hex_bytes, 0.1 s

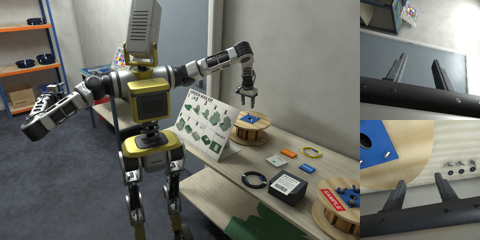R 414 654 1471, 13 98 12, -67 0 75, 57. L -685 491 1387, 7 0 100, 0 -100 0, 50. Base. Camera 1620, -1 46 89, 100 2 0

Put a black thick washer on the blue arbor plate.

77089583481B7E48289638008008008008008008BF800800800
